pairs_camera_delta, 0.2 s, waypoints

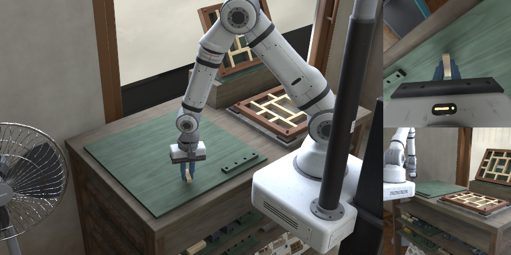R -14 162 1504, -2 84 54, -97 11 -20, 15. Camera 996, 1 -84 -54

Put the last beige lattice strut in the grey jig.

position x=+7 y=-30 z=-12 rotation rx=+0.0 ry=+0.8 rz=+0.3 grip=-15
